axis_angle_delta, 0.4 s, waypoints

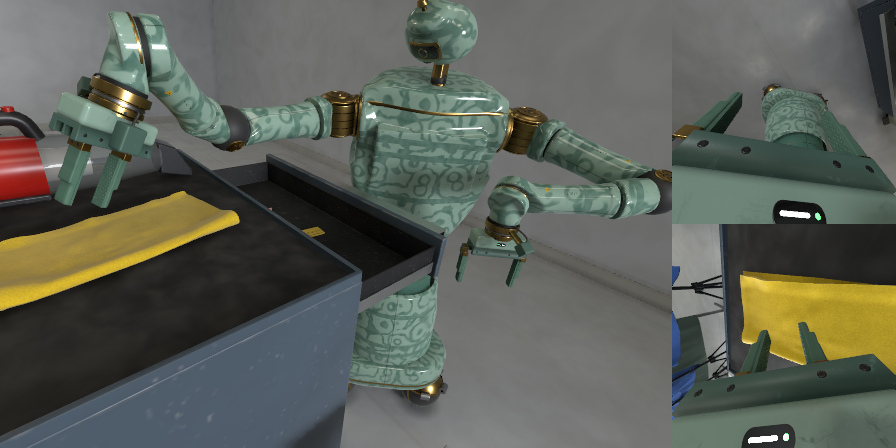R 656 -546 1036, 35 -32 -88, -87 24 -43, 40. L 360 149 774, 0 0 -100, 0 -100 0, 110. Camera 1074 -196 1241, -89 -2 -45, -6 100 8

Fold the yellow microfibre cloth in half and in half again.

right position: -1.4 2.5 0.4; rotation: 0.62 0.00 -0.78 20.7
left position: 0.0 0.0 0.0
